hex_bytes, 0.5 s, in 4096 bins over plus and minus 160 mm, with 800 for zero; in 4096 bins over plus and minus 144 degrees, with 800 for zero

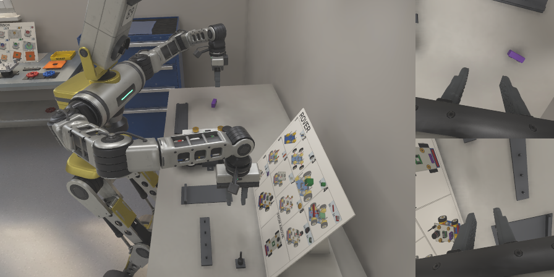R 61 647 583, -1 100 1, -100 -1 -3, 29. L 24 571 1196, 0 100 1, -3 -1 100, 52. Base. Camera 753, -2 59 81, 100 3 0

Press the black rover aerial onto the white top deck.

D4080B911800803823BC1800800800800800800870800800800
